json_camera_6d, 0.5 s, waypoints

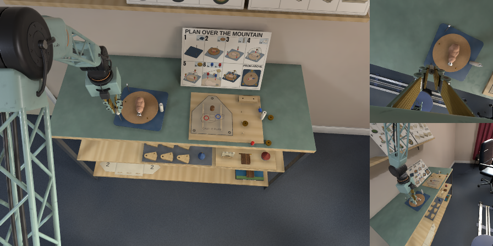R -314 -69 1232, 0 45 89, 99 -10 5, 16. Base. Camera 2021, 1 -46 -89
{"arm": {"position": [-0.314, -0.069, 1.232], "rotation": [-0.118, -0.888, 0.445, 0.993, -0.104, 0.055], "gripper": 0.016}, "base": [0.000, 0.000, 0.000]}

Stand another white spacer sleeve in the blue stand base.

{"arm": {"position": [-0.315, -0.063, 1.245], "rotation": [-0.118, -0.888, 0.444, 0.993, -0.104, 0.055], "gripper": 0.009}, "base": [0.000, 0.000, 0.000]}
